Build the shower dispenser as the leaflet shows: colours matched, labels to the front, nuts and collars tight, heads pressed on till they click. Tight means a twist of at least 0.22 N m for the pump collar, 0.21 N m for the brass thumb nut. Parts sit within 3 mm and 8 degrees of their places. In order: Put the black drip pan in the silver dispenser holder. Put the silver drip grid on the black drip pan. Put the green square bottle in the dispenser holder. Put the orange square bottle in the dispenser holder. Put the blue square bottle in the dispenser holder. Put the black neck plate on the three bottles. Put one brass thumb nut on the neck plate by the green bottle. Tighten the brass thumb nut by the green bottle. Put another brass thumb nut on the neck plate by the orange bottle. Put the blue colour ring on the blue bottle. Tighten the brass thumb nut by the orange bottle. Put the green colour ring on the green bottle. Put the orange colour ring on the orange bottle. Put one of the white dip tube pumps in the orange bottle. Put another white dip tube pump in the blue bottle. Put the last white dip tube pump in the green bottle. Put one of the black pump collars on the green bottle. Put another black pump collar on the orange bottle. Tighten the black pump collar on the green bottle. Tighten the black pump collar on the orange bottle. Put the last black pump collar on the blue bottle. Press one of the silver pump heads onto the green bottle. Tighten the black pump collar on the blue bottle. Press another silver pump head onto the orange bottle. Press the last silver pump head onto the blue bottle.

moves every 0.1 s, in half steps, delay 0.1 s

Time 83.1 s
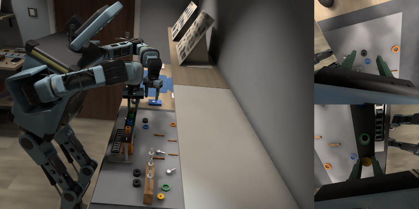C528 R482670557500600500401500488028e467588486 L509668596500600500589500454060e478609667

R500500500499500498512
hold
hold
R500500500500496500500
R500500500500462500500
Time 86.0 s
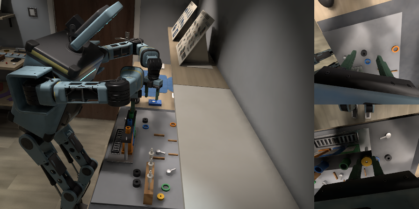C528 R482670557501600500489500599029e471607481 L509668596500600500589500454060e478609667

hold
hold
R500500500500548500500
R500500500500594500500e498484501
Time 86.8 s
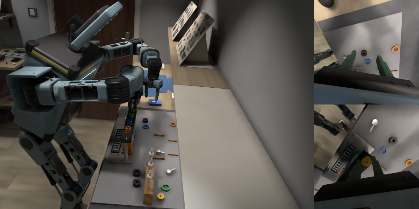C528 R482670557501600499577500564029e471605481 L509668596500600500589500454060e478609667

R500500500502612499500
R500500500502612499500
R500500500502612499500e498482504
R500500500502612499500
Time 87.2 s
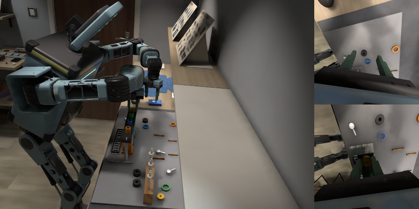C528 R482670557500600500599499484029e470602481 L509668596500600500589500454060e478609667

R500500500499612498500
R500500500499614498500
R500500500500614500500
R500500500502612499500
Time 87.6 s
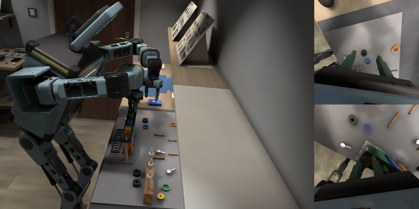C528 R482670557500600499552499414029e470599482 L509668596500600500589500454060e478609667

R500500500502612499500e496480505
R500500500500606500500
R500500500500580500500
R500500500500552500500
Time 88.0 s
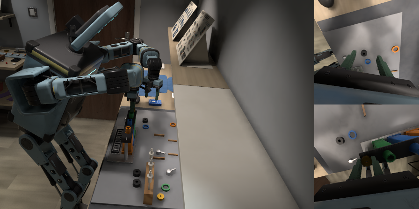C528 R482670557501600499480500402029e469596483 L509668596500600500589500454060e478610667

R500500500500538500500
R500500500500534500500
R500500500500536500500
R500500500500534500500
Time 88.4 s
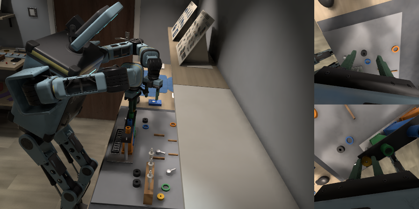C528 R482670557501600499454500411029e469594484 L509668596500600500589500454060e478610667

R500500500500526500500
R500500500500498500500
hold
hold
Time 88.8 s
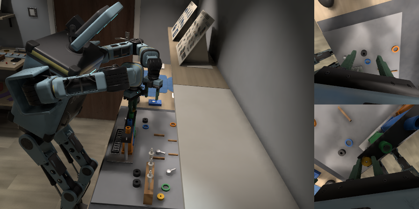C528 R482670557501600499449500414028e469594484 L509668596500600500589500454060e478610667

hold
hold
R500500500500514500500
R500500500500526500500
R500500500500520500500
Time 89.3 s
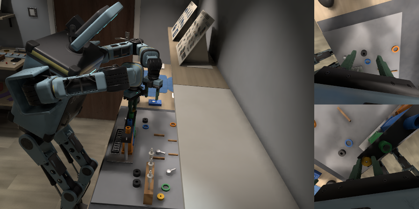C528 R482670557501600499442500418029e469594484 L509668596500600500589500454060e478610667

hold
R500500500500504500500
hold
R500500500500502500514
R500500500500502500512
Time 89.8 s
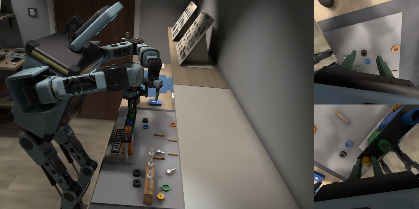C528 R482670557501600499440500420029e469594484 L509668596500600500589500454060e478610667

hold
hold
R500496500
R500478500500498500500
